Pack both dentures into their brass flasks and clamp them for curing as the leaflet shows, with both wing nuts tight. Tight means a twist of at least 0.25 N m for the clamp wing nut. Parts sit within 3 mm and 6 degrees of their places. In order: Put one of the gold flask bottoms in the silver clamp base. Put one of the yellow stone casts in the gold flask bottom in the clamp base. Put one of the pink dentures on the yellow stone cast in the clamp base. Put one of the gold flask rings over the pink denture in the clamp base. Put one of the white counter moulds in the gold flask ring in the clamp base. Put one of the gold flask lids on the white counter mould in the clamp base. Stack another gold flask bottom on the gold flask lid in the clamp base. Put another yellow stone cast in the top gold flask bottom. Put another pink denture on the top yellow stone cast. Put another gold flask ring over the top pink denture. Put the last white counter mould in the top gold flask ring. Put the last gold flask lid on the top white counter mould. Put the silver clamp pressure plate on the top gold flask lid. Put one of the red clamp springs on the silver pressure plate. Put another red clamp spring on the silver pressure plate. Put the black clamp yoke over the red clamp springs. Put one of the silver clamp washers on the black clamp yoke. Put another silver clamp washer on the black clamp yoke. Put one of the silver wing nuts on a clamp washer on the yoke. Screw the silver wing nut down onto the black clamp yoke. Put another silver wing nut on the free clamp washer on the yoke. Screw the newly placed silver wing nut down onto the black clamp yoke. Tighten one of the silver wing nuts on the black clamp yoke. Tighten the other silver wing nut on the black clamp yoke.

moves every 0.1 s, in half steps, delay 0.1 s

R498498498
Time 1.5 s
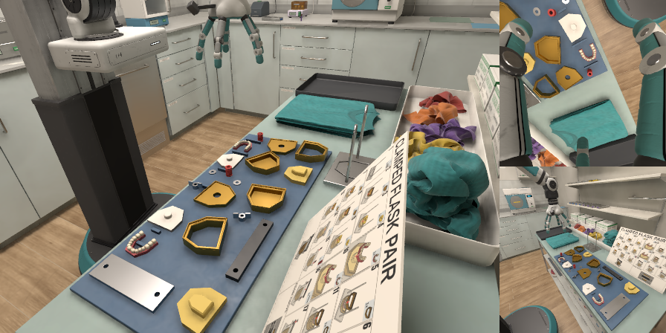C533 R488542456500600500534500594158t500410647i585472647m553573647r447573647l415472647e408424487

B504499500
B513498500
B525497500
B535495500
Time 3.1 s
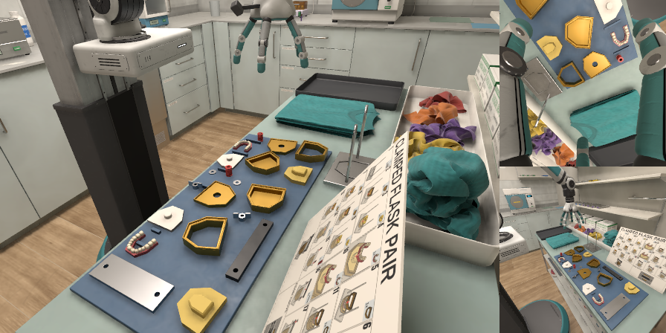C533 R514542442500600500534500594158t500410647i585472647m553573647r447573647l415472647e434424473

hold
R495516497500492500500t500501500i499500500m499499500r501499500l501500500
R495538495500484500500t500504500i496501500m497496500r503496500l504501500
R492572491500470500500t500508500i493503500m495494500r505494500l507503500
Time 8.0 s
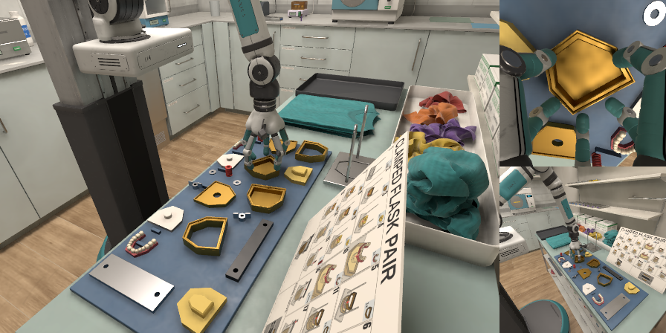C533 R508610434500600496449504586072t500442646i558484645m522530647r478530647l465488647e471455454

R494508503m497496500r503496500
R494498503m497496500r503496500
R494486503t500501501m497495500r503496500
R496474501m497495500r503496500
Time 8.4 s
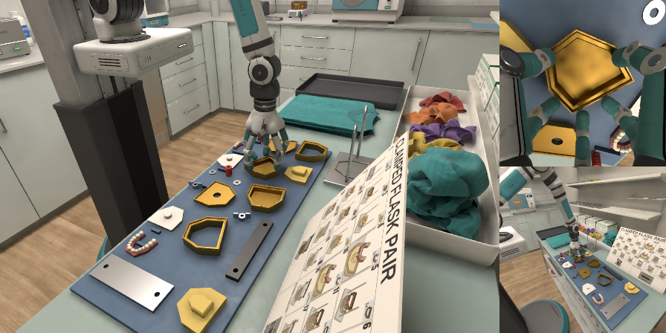C533 R508610435499600497449502586064t500442646i557482646m518525647r482525647l464488647e471454454

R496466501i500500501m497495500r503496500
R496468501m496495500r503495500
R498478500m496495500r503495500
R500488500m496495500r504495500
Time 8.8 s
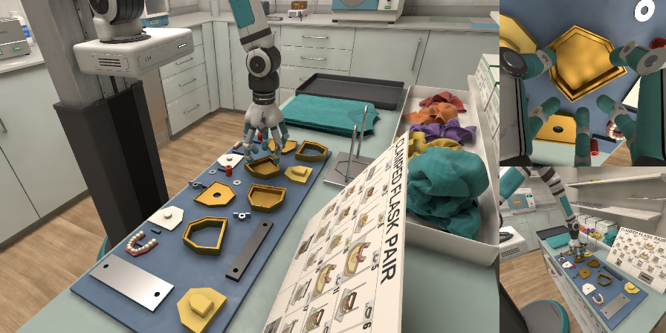C533 R507604435500600500449500586056t500442647i556481647m515520647r485521647l465488647e467450455

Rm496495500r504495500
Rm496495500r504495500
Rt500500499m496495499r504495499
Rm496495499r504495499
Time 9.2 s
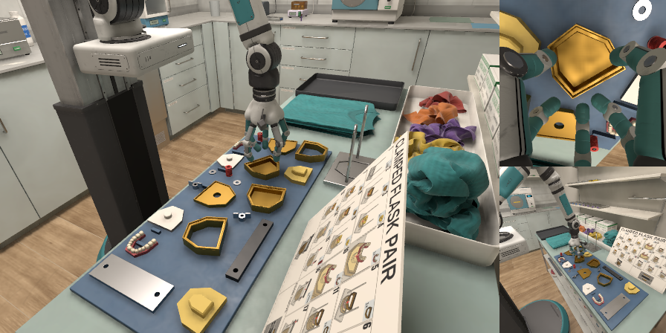C533 R508603435500600500449500586047t500442647i557482647m511514647r489515647l465488647e467449455

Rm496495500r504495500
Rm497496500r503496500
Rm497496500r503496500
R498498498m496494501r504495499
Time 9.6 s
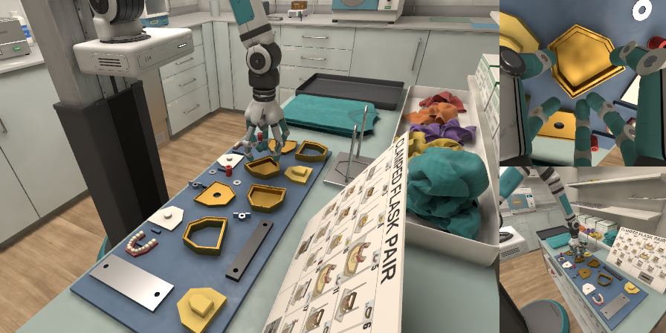C533 R508603435500600500449500586039t500442646i557482647m507509647r492510647l465488647e467449455

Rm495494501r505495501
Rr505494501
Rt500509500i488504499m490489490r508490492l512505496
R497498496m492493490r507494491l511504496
